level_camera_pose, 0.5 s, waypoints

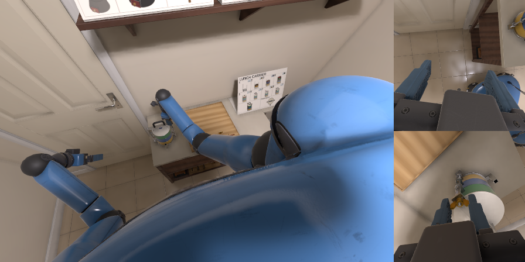R -170 732 494, 0 100 0, -20 0 -98, 32. L -536 657 227, -1 90 43, 100 0 2, 94. Base. Camera 935, 0 87 50, 100 0 0
R457683374500600500480500402032 L366664307499590543600500502094 B500500500

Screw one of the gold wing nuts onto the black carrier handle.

R457683374500600500446500416048
